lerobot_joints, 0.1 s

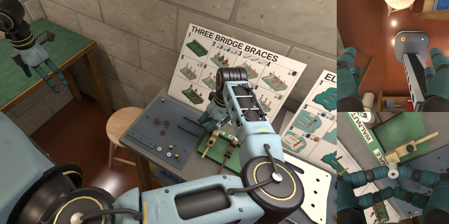R joints 85 52 -94 87 87 -82 -119, 524 -290 935, -1 0 -100, -89 45 0, 8, tips 19 -11 109, 19 13 109, -19 6 108, -19 -6 108. L joints -7 127 13 140 -62 66 -39, 318 250 1047, 0 0 -100, 0 -100 0, 112, tips 19 66 131, 19 -66 131, -19 -66 131, -19 66 131. Torso joints 730. Base. Camera 93 -344 1553, 51 29 -81, 52 -86 2
{"right_j1.pos": 84.9, "right_j2.pos": 52.4, "right_j3.pos": -93.7, "right_j4.pos": 86.6, "right_j5.pos": 87.2, "right_j6.pos": -82.4, "right_j7.pos": -118.9, "right_grip.pos": 7, "right_thumb_x.pos": 18.6, "right_thumb_y.pos": -11.4, "right_thumb_z.pos": 108.8, "right_index_x.pos": 18.6, "right_index_y.pos": 12.6, "right_index_z.pos": 109.3, "right_middle_x.pos": -18.6, "right_middle_y.pos": 6.3, "right_middle_z.pos": 107.7, "right_ring_x.pos": -18.6, "right_ring_y.pos": -6.3, "right_ring_z.pos": 107.6, "left_j1.pos": -6.8, "left_j2.pos": 126.5, "left_j3.pos": 13.0, "left_j4.pos": 140.3, "left_j5.pos": -62.0, "left_j6.pos": 65.5, "left_j7.pos": -39.3, "left_grip.pos": 100, "left_thumb_x.pos": 18.6, "left_thumb_y.pos": 66.1, "left_thumb_z.pos": 131.0, "left_index_x.pos": 18.6, "left_index_y.pos": -66.1, "left_index_z.pos": 131.0, "left_middle_x.pos": -18.6, "left_middle_y.pos": -66.1, "left_middle_z.pos": 131.0, "left_ring_x.pos": -18.6, "left_ring_y.pos": 66.1, "left_ring_z.pos": 131.0, "t1.pos": 729.6, "forward.pos": 0.0, "left.pos": 0.0, "turn_left.pos": 0.0}

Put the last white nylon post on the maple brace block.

{"right_j1.pos": 84.1, "right_j2.pos": 52.2, "right_j3.pos": -93.9, "right_j4.pos": 86.2, "right_j5.pos": 86.8, "right_j6.pos": -81.5, "right_j7.pos": -119.0, "right_grip.pos": 0, "right_thumb_x.pos": 18.6, "right_thumb_y.pos": -8.1, "right_thumb_z.pos": 106.9, "right_index_x.pos": 18.6, "right_index_y.pos": 7.6, "right_index_z.pos": 106.3, "right_middle_x.pos": -18.6, "right_middle_y.pos": 4.3, "right_middle_z.pos": 106.0, "right_ring_x.pos": -18.6, "right_ring_y.pos": -4.2, "right_ring_z.pos": 106.0, "left_j1.pos": -6.8, "left_j2.pos": 126.5, "left_j3.pos": 13.0, "left_j4.pos": 140.3, "left_j5.pos": -62.0, "left_j6.pos": 65.5, "left_j7.pos": -39.3, "left_grip.pos": 100, "left_thumb_x.pos": 18.6, "left_thumb_y.pos": 66.1, "left_thumb_z.pos": 131.0, "left_index_x.pos": 18.6, "left_index_y.pos": -66.1, "left_index_z.pos": 131.0, "left_middle_x.pos": -18.6, "left_middle_y.pos": -66.1, "left_middle_z.pos": 131.0, "left_ring_x.pos": -18.6, "left_ring_y.pos": 66.1, "left_ring_z.pos": 131.0, "t1.pos": 729.6, "forward.pos": 0.0, "left.pos": -0.1, "turn_left.pos": 0.0}
